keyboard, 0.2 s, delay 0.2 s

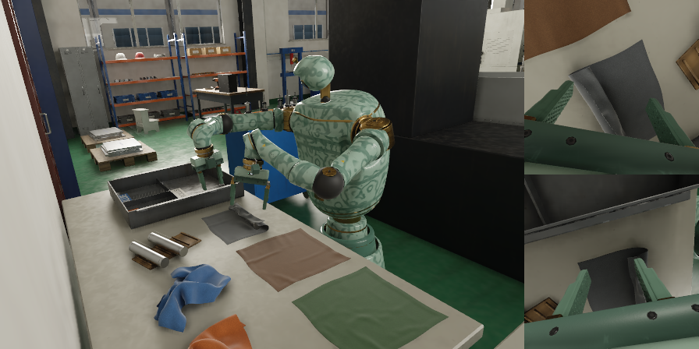R -220 449 1240, 10 99 6, 85 -12 52, 60. L -78 469 1075, -18 97 -17, -98 -16 12, 100. Base. Camera 570, -2 32 95, 100 7 0

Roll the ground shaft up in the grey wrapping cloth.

R> a3 r3 w4 k1 j1 L> f1 w7 k4 e5 j3
